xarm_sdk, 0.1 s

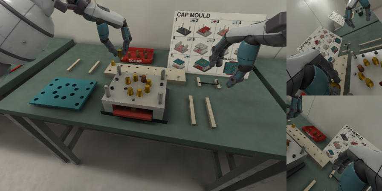R 605 -218 193, 12 2 -99, 98 15 12, 70, tips 22 13 153, 33 103 155, 9 103 154. L 739 129 186, 6 -11 -99, -38 92 -13, 8, tips 22 -43 153, 34 -71 155, 8 -72 154. Base. Camera 260 5 413, 71 4 -70, 6 -100 0
right.set_servo_cartesian([605.0, -218.5, 193.3, 173.3, -0.1, 98.8])
right.set_gripper_position(500)
right.move_thumb(21.5, 13.0, 153.2)
right.move_index(33.3, 103.4, 154.6)
right.move_middle(9.3, 103.3, 154.2)
left.set_servo_cartesian([739.0, 129.0, 185.8, -172.8, 0.8, -157.2])
left.set_gripper_position(58)
left.move_thumb(21.6, -42.8, 152.7)
left.move_index(33.9, -70.8, 154.5)
left.move_middle(8.4, -71.8, 153.9)
base.move(0.0, 0.0, 0.0)

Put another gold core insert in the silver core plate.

right.set_servo_cartesian([605.1, -218.4, 192.9, 173.3, -0.1, 98.8])
right.set_gripper_position(503)
right.move_thumb(21.6, 12.6, 153.2)
right.move_index(33.3, 103.6, 154.6)
right.move_middle(9.3, 103.5, 154.2)
left.set_servo_cartesian([685.4, 113.6, 184.8, -173.1, -0.1, -160.2])
left.set_gripper_position(0)
left.move_thumb(22.6, -55.3, 148.9)
left.move_index(32.6, -65.1, 151.9)
left.move_middle(8.2, -66.2, 151.4)
base.move(0.0, 0.2, 0.0)
